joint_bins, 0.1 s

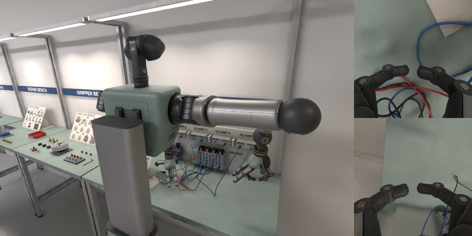R joints 67 111 -88 136 -66 -8 2, 253 -468 221, 7 3 -100, -35 94 0, 12, tips 0 -16 129, 23 102 129, 0 14 131, -23 103 129. L joints 67 21 -112 107 -65 -22 34, 308 53 36, -12 -4 -99, 76 64 -12, 11, tips 0 15 129, 23 -102 129, 0 -13 131, -23 -103 129. Torso joints 924. Base. Camera -587 -534 793, 83 47 -31, 48 -87 -5

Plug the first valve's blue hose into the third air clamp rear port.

128 128 128 128 128 128 128 23 128 128 128 128 128 128 128 128 128 128 128 128 126 127 126 124 131 128 122 22 128 128 128 128 128 128 128 128 128 128 128 128 128 128 128 128
